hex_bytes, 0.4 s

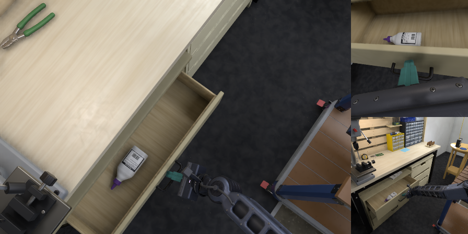R -20 1210 37, -72 65 24, 31 0 95, 0. Camera 1783, 0 98 19, 100 0 0

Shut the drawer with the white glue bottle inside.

A58943AD980D8657F9FFE
